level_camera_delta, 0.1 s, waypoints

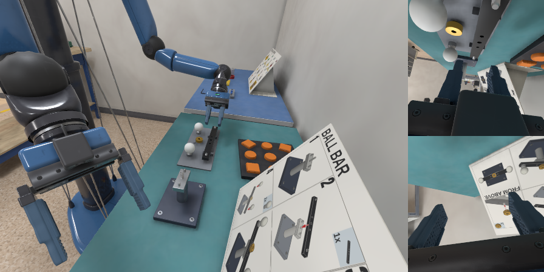R -114 236 149, 53 66 -53, 70 1 71, 94. L 58 341 655, -15 66 -74, 98 0 -20, 40. Base. Camera 435, 3 53 85, 100 -6 0

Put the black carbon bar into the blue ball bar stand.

R500501501501501500500 L498533483500500500500 B500500500
